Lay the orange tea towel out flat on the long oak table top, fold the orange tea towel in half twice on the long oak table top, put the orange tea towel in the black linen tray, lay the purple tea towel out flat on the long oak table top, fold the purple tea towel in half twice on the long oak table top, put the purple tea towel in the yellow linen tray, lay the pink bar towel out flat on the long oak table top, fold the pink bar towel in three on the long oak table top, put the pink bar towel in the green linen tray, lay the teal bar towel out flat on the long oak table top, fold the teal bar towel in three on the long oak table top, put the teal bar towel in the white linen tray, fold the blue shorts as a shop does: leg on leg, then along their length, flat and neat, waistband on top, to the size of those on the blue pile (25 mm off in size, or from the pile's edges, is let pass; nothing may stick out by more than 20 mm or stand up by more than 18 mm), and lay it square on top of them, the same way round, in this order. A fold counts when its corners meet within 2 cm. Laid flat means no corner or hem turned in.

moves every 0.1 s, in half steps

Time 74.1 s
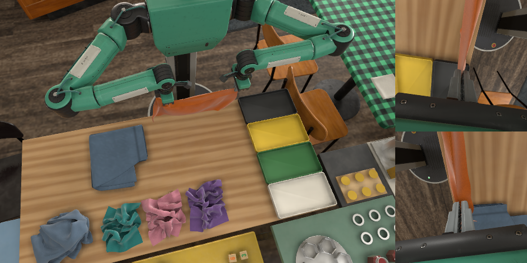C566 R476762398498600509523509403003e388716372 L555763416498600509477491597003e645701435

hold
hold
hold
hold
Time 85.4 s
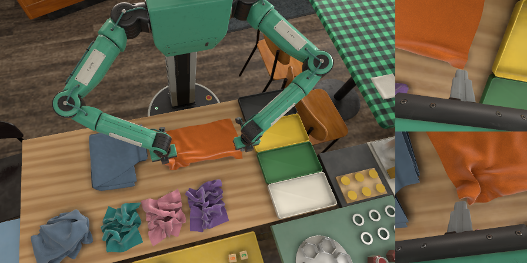C566 R473807344500600500597501523000e389725373 L565806358500600501597500524000e630717416

R500498500500502500500
R500506504 L500508498
R497522510500500498500 L502526496
R497532514 L503540492498502500500
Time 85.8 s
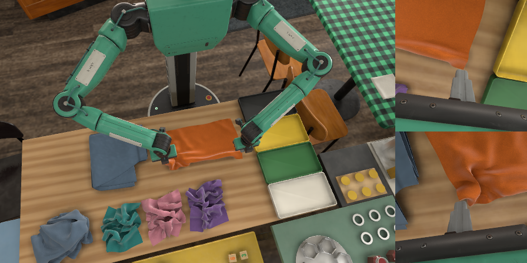C566 R473809344500600500597500523000e389726374 L566809357500600500597500524000e629718416

R494536516 L503544490
R499532512 L503538492
R502524502 L502530498
R503520494 L502522500
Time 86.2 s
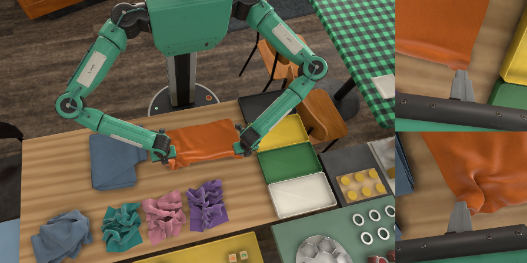C566 R472816346500600500597500523000e389730374 L566817355500600500597500523000e627723415

R503518490 L500520502
R503518490 L500520502
R503518490 L502520500
R501516492 L502514500
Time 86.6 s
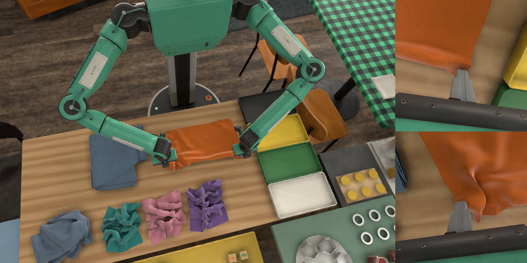C566 R473820343500600500597500523000e391732374 L566822355500600500597500523000e626726414

L500506502
hold
hold
hold
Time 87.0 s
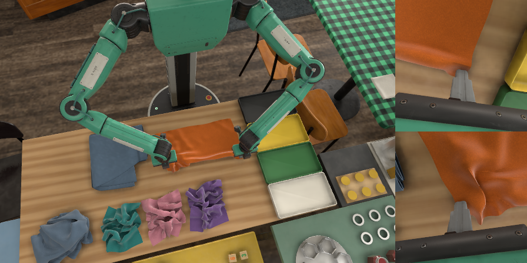C566 R473822343500600500597500523000e392732374 L566823355500600500597500523000e625726414

R504512498 L500506502
R506524497 L500512502
R504518498 L500510502
L500502500500498500500
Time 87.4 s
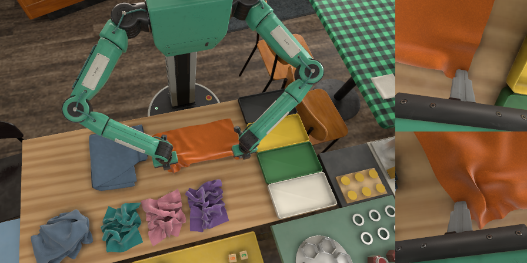C566 R474825342500600500597500523000e393734373 L566824355500600500597500523000e625727414

hold
R500504500
R498504500
R497504494 L502502500
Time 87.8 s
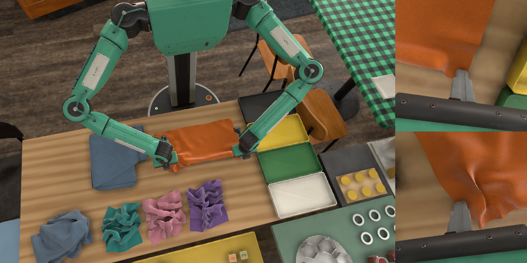C566 R474825342501600500597499523000e393734373 L566824355500600500597500524000e625727414

R493504485 L504502498
R490502481 L504502498
R490502481 L506502499
R490502481 L506502497
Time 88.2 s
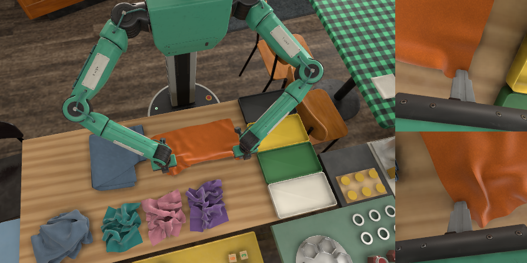C566 R473825338501600500597499523000e393734373 L567824354500600500597500524000e625727414

R492502481 L506502497
R490502479 L504502498
R490502481 L504502498
R490502481 L504502496
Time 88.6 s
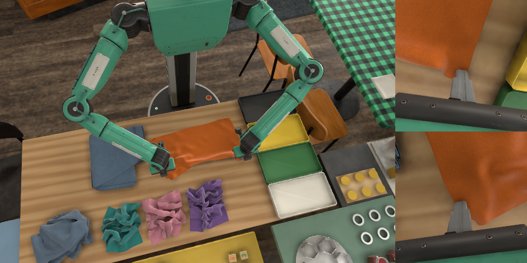C566 R471825334501600500597499523000e394733373 L568824353500600500597500524000e625727414

R490502483 L506502497
R492502481 L506502497
R492502481 L506502497
R492502481 L504502496
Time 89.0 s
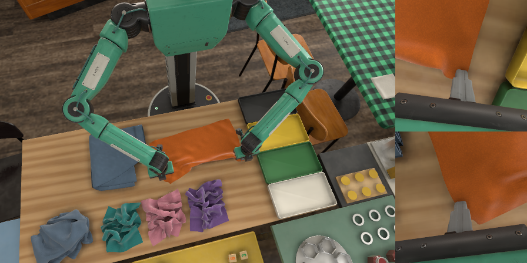C566 R469825330501600500597499523000e394733372 L568824352500600500597500524000e625727414

R492502481 L506502499
R493502487
hold
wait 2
R498490502
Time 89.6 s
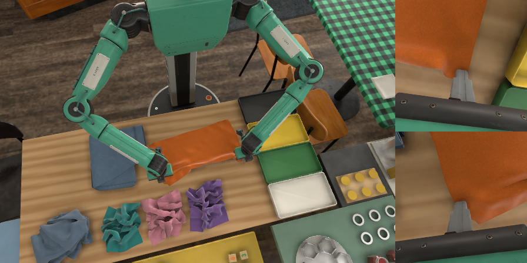C566 R468825327501600500597499523000e395733372 L569824352500600500597500524000e625727414

R502478500
R521476490
R540486482
R549492477
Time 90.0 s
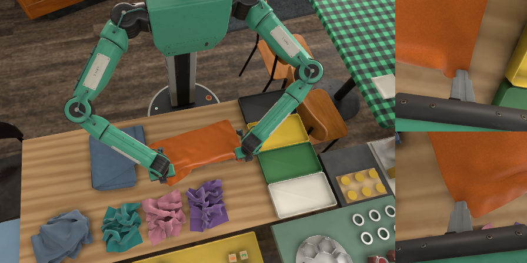C566 R472821325501600500597500523000e398732370 L569824352500600500597500524000e625727414

R544494478
R527496487
hold
hold
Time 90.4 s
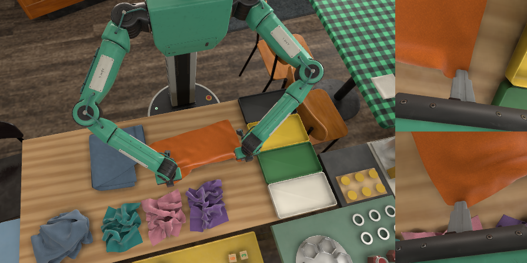C566 R479821322500600500597500523000e404733368 L569824352500600500597500524000e625727414

hold
R502508502
R502518502
R500522502
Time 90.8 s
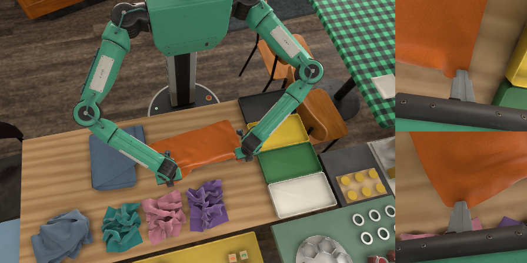C566 R479823322500600500597500523000e405734368 L569824352500600500597500524000e625727414

R500518500
R502512500
R500508502
hold
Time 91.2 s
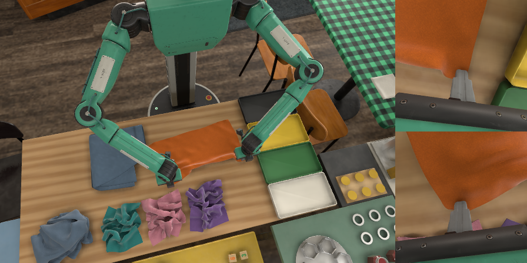C566 R479824322500600500597500523000e405735368 L569824352500600500597500524000e625727414

hold
R492508499 L502504498
R486506497 L504504496
R480506496 L505504494
R480506496 L505504494
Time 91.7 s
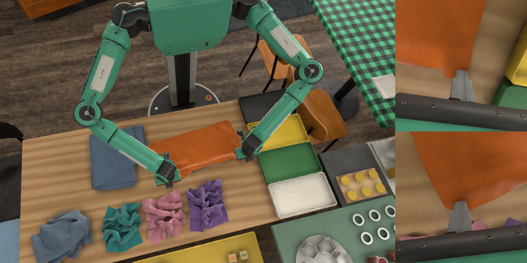C566 R477824321501600500597500523000e404735368 L569824351500600500597500524000e624727414

R480506496 L507504495
R480506496 L507504495
R480506498 L507504495
R480506498 L505504494
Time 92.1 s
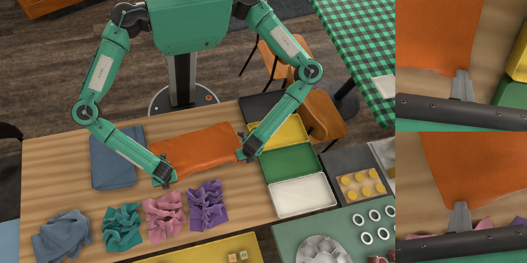C566 R474824320501600500597499523000e402734369 L570824350500600500597500524000e624727414

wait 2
R494506501
hold
R494504501
R494494501 L502494502
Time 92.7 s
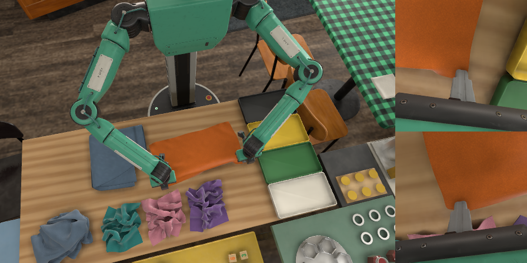C566 R472824319501600500597499523000e401734369 L570824349500600500597500524000e624728413

R494482501 L502482502
R498472500 L502470502e502480496
R501462506 L497462506
R507448531 L484450524
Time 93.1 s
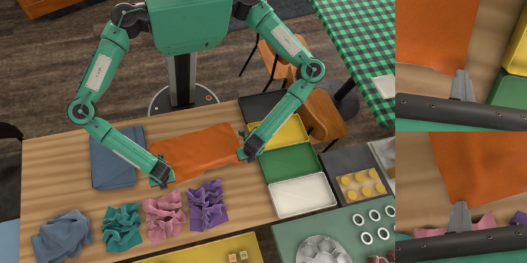C566 R472819319501600500597500523000e399731369 L570819349500600500597500524000e625724414

R510436557 L470438543
R513430572 L461430550
R513430574 L459430550
R513430574e480468502 L459432550
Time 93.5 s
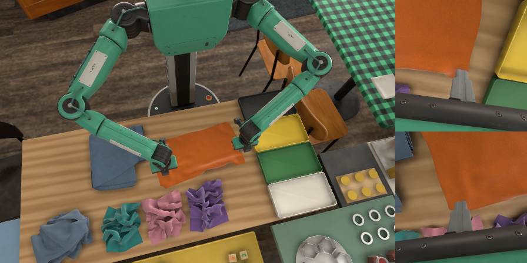C566 R474806333500600499597500523000e392725371 L563805359500600499597500524000e629717416

R513428572502500500500 L461432550
R513430572 L465432549
R513432572 L465432549
R513430572 L463432551e498464496
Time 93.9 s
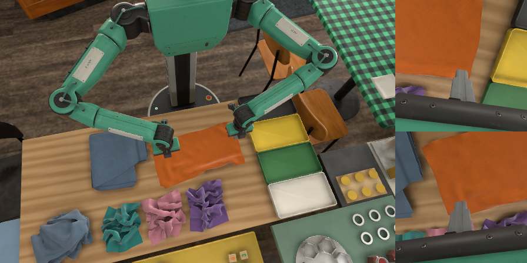C566 R477791348500600499597500523000e388719372 L555791369500600499597500524000e631710417

R513430572 L461432552
R513428572 L461432552
R515428574 L461432550
R517424572 L461428552
